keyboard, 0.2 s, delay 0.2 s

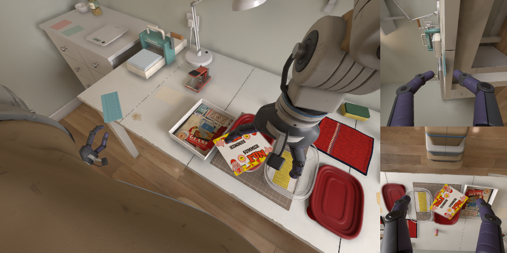R 151 337 150, 0 100 0, -84 0 55, 126, tips 0 -74 146, 0 74 147. L -373 619 383, 22 5 97, -1 100 -5, 36, tips 0 27 146, 0 -26 147. Camera 1388, 0 83 55, 100 0 0

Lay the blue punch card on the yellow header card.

L> a1 w1
